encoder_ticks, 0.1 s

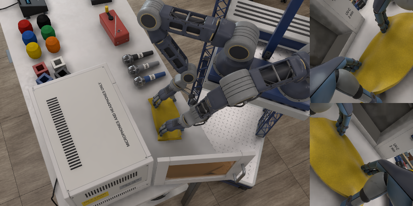R joints 90 83 9 142 -14 -73 -33, 319 -370 18, -2 1 -100, 64 -77 -2, 81, tips 13 -11 103, 17 88 105, 3 89 105, -10 90 102. L joints -42 74 17 108 5 -34 -29, 446 -294 19, -1 2 -100, -41 91 2, 81, tips 13 11 103, 18 -89 104, 3 -89 105, -10 -90 102. Torso joints 770. Camera 1101 -214 1395, -48 -13 -87, -34 94 5
3070,2989,2153,3662,1888,1216,1667,81,13,-11,103,17,88,105,3,89,105,-10,90,102,1575,2887,2244,3275,2100,1656,1722,81,13,11,103,18,-89,104,3,-89,105,-10,-90,102,770

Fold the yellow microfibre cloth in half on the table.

3070,2980,2143,3674,1871,1220,1662,81,13,-11,104,18,89,104,3,88,106,-10,91,102,1578,2876,2245,3293,2100,1650,1723,81,13,11,103,18,-89,104,3,-88,106,-10,-90,102,770
